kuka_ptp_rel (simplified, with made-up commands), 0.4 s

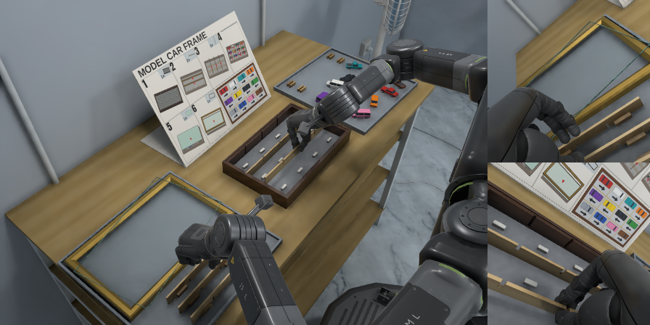R joints 71 34 -82 117 35 -99 93, 463 -116 58, -1 -2 -100, 96 -30 0, 1, tips 14 36 125, 23 50 126, 7 54 125, -10 41 62, -21 40 56. L joints 79 78 -84 118 59 -54 44, 459 334 93, 0 -1 -100, -99 10 0, 16, tips 15 -31 124, 23 -62 126, 6 -62 125, -10 -40 66, -22 -39 59. Torso joints 265. Base. Camera 129 701 868, 38 -60 -71, -85 -52 -1

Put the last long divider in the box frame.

R: PTP_REL {A1 -0.95, A2 0.05, A3 -0.62, A4 -0.31, A5 -1.16, A6 0.78, A7 0.31}
R: GRIP(0.1)
R: SET_thumb({thumb_x 0.9, thumb_y 5.3, thumb_z -1.9})
R: SET_index({index_x -0.2, index_y -0.9, index_z -1.0})
R: SET_middle({middle_x -0.8, middle_y -1.4, middle_z -1.3})
R: SET_ring({ring_x 0.2, ring_y 0.0, ring_z -2.2})
R: SET_little({little_x -0.4, little_y 0.0, little_z -2.2})
L: GRIP(16.3)
